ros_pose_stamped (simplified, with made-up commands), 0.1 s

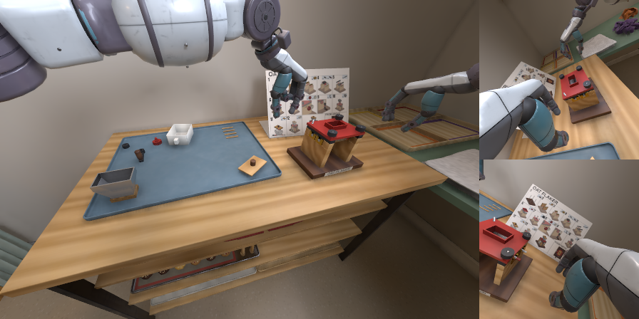R 704 -590 166, 11 5 -99, 99 11 11, 45, tips 22 25 153, 29 90 155, 6 91 154. L 742 -206 205, 0 -1 -100, -41 91 0, 25, tips 21 -27 153, 22 -89 155, 9 -54 93. Camera 264 -9 399, 78 -8 -62, -11 -99 0
right_pose: {position: {x: 0.7040, y: -0.5897, z: 0.1663}, orientation: {x: 0.664, y: 0.745, z: 0.054, w: 0.024}}
right_gripper: {position: 0.0455}
right_thumb: {thumb_x: 0.0217, thumb_y: 0.0248, thumb_z: 0.1528}
right_index: {index_x: 0.0295, index_y: 0.0904, index_z: 0.1546}
right_middle: {middle_x: 0.0060, middle_y: 0.0909, middle_z: 0.1542}
left_pose: {position: {x: 0.7421, y: -0.2059, z: 0.2050}, orientation: {x: 0.209, y: -0.978, z: 0.002, w: 0.002}}
left_gripper: {position: 0.0246}
left_thumb: {thumb_x: 0.0212, thumb_y: -0.0267, thumb_z: 0.1531}
left_index: {index_x: 0.0222, index_y: -0.0890, index_z: 0.1549}
left_middle: {middle_x: 0.0090, middle_y: -0.0544, middle_z: 0.0930}

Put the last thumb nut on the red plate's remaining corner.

right_pose: {position: {x: 0.7038, y: -0.5898, z: 0.1663}, orientation: {x: 0.665, y: 0.745, z: 0.053, w: 0.024}}
right_gripper: {position: 0.0454}
right_thumb: {thumb_x: 0.0219, thumb_y: 0.0240, thumb_z: 0.1529}
left_pose: {position: {x: 0.7526, y: -0.1547, z: 0.2040}, orientation: {x: 0.252, y: -0.968, z: 0.002, w: 0.002}}
left_gripper: {position: 0.0248}
left_thumb: {thumb_x: 0.0213, thumb_y: -0.0264, thumb_z: 0.1531}
left_index: {index_x: 0.0221, index_y: -0.0891, index_z: 0.1549}
left_middle: {middle_x: 0.0089, middle_y: -0.0543, middle_z: 0.0931}
